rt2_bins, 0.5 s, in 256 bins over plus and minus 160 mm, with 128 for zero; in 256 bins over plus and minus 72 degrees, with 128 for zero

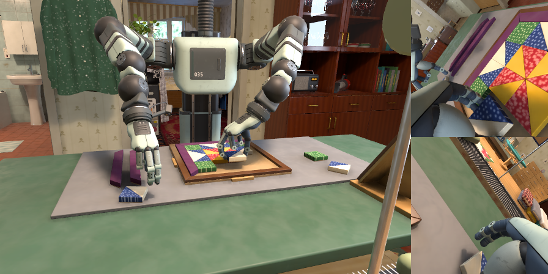R 667 -211 53, 0 0 -100, 97 24 1, 60, tips 13 3 105, 20 75 105, 5 75 105, -8 34 55. L 561 11 51, -1 -1 -100, -7 100 0, 45, tips 13 -11 105, 20 -68 105, 5 -69 105, -8 -36 47. Base. Camera 1229 -172 297, -95 14 -28, 14 99 1

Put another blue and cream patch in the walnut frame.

0 146 103 127 128 128 95 67 128 128 128 128 128 128 128 128 128 128 128 128 130 122 128 128 128 132 160 128 128 128 128 128 128 128 128 128 128 128 128 128 128 128
